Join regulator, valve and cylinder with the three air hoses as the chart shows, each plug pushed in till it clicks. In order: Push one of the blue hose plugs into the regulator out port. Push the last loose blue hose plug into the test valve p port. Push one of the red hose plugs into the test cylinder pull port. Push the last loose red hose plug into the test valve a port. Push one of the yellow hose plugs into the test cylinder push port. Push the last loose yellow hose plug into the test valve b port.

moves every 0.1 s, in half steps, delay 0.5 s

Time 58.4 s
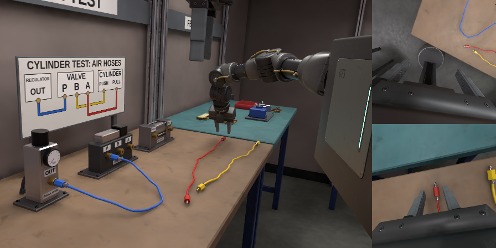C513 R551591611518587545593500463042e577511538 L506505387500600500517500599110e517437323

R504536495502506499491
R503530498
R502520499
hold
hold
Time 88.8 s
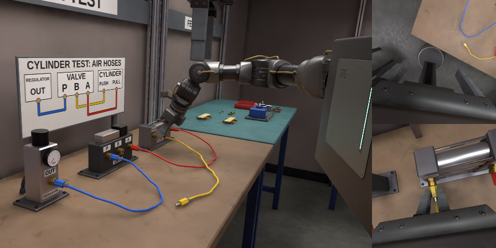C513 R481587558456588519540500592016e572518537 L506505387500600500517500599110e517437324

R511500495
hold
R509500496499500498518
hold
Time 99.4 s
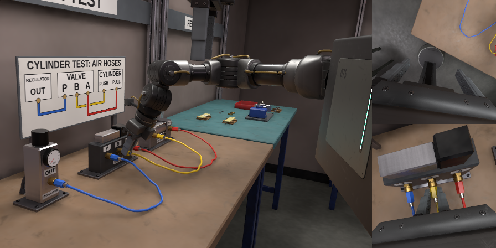C513 R456586504457588519540499592016e538518520 L507505386500600500517499599110e517437324

hold
R508506497499500496518
hold
R506506498
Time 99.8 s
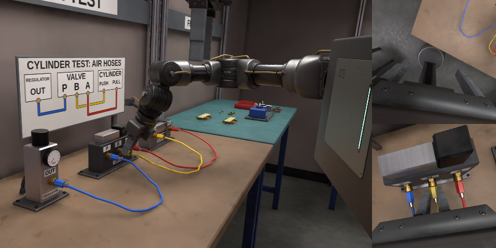C513 R456586504456587520540500592016e539518521 L506505387501600500517500599110e517437324

R502498499
R505486497
R513474491
R527458487e511464512
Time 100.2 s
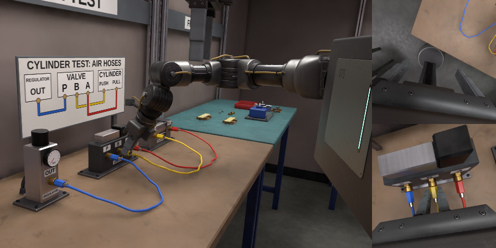C513 R457587503456588520540499592026e539519521 L506505387500600500517500599110e517437324

R543444481500498500507e519440514 Le500500500
R560434474e525424515
R572436468499500498521e532418515
R576444466e530418509
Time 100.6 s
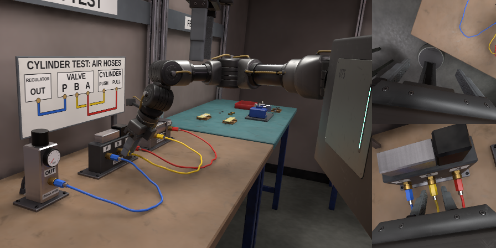C513 R459585503457588519540499592034e540517521 L506505387501600500517500599110e517437324

R572454468499500498511e524424500
R554466473e521434498
R534478482e511454495
R516490492e504474495
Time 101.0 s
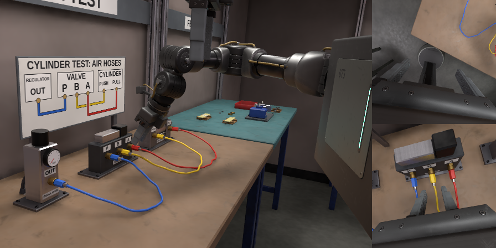C513 R470572498456588519539500592050e544503524 L506505387501600500517500599110e517437324

hold
hold
hold
hold
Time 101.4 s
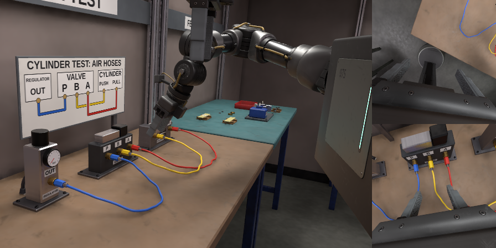C513 R482565493456588519539500592061e549490524 L506505387500600500517500599110e517437324

hold
R502500499
R501500497
hold
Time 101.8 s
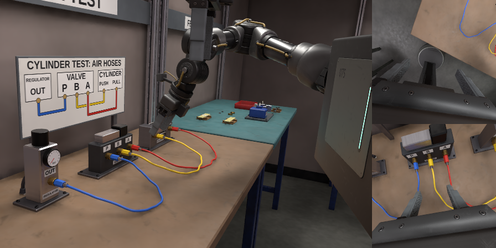C513 R482564492457588519539500592061e549489524 L506505387500600500517500599110e517437324

hold
R502500499
hold
hold
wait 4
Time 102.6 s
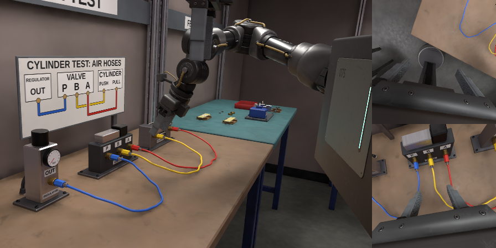C513 R482564492457588519539500592061e549489524 L506505387500600500517500599110e517437324

hold
hold
hold
hold
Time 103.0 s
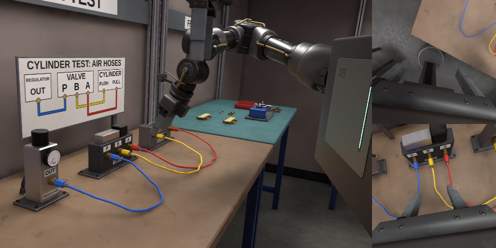C513 R482564492457588519539500592061e549489524 L506505387500600500517500599110e517437324

hold
hold
hold
hold
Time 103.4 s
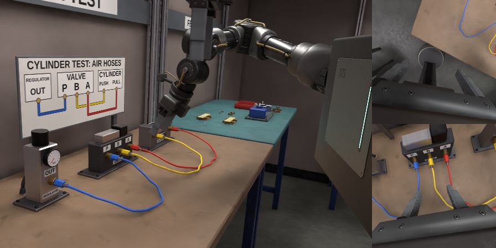C513 R482564492457588519539500592061e549489524 L506505387500600500517500599110e517437324

done
